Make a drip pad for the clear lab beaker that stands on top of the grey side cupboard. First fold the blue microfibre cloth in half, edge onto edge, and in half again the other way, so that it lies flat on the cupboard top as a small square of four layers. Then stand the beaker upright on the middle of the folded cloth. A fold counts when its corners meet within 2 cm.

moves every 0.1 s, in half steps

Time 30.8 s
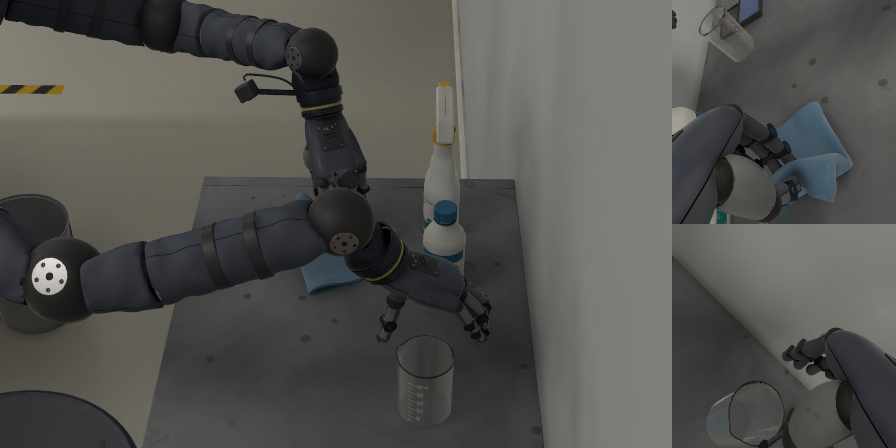C540 R522741482500600500599500516094t515493624i521601626m504601625r487602622l472599605e420708471 L490758560496599511469488594007t516462623i521440625m504440624r488444622l472441609e429720629

L509516465506500501500i499504499l501501500
L508524472506500501500
L507526476508500500500i499505499r500501500
L507528476509500502500m500502500l500501500
L507526476507500503500t500492498
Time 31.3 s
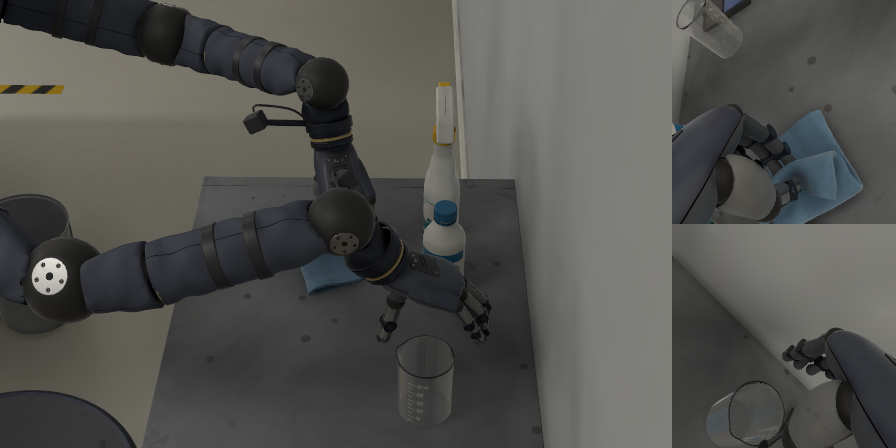C540 R522741482500600500599500516094t515493624i521601626m504601625r487602622l472599605e420708471 L492764552494598518469481593007t516462623i520441625m504440625r488444622l473442609e431718617

L503516485m500503499
Lr500501500l500501500
Lt501491497i500506498
Lm500503499
Lr500501500
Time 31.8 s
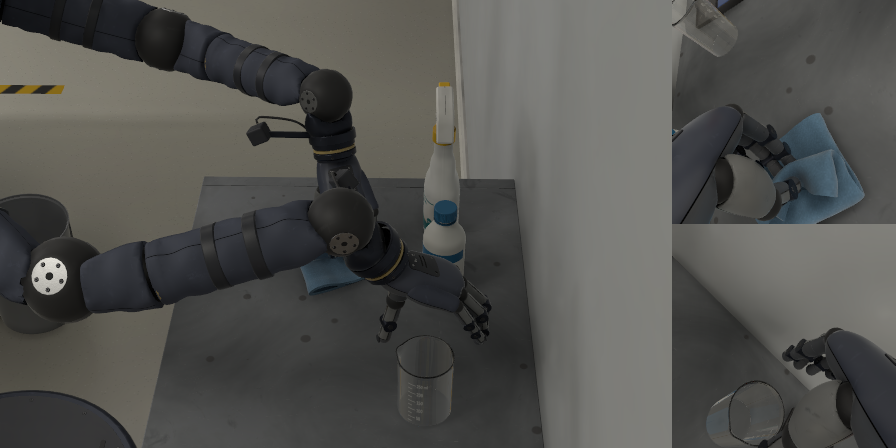C540 R522741483500600500599500516094t515493624i521601626m504601625r487602622l472599605e420708471 L493766550493598520470479593006t516462624i521441625m504441625r488445622l472444609e431718614

Lt500492497
Lt500497499i500503499m501501500r500498500l500497500
Lt500503500i500499500m501498500r500494500l500494500
Lt499506501i500498500m500497500r500492500l500492500
Li500498500
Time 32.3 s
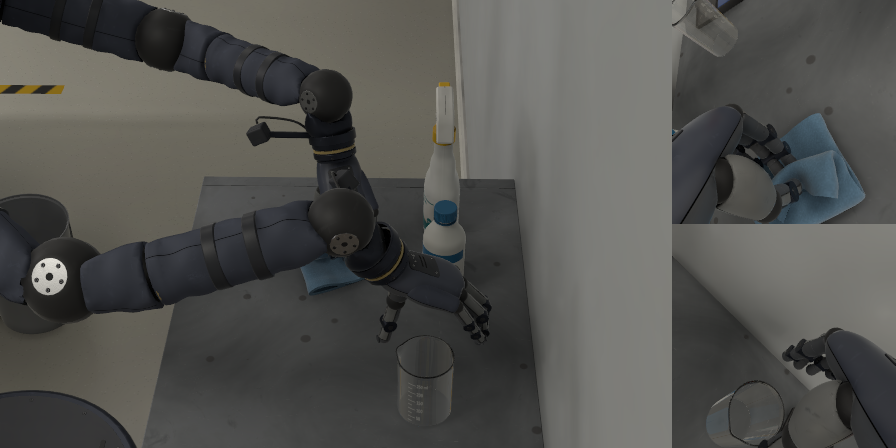C540 R522741482500600500599500516094t515493624i521601626m504601625r487602622l472599605e420708471 L493766550493598520470479593011t516465624i521439625m504439625r488441622l472438609e431718614

L500500500t499505501i500498500
Lt500508500i500493500m500494500r500493500l500494500
Lt500508500i500492500m500492500r500492500l500493500
Lt500506500i500494500
Lm500497500
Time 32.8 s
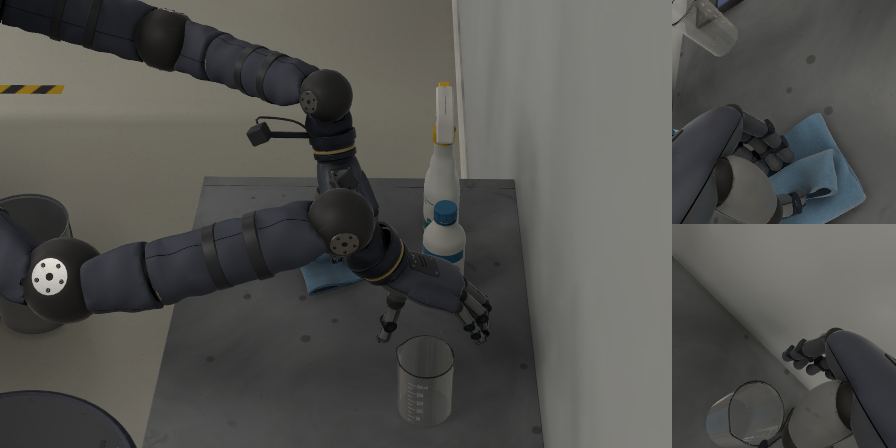C540 R522741482500600500599500516094t515493624i521601626m504601625r487602622l472599605e420708471 L493766550493598520470479593029t515475624i521431625m504431625r488431622l472430609e431718614

hold
hold
Lt500506500i500494500m500494500r500494500l500493500
Lt500507500i500492500m500492500r500493500l500492500
Lm500493500
hold
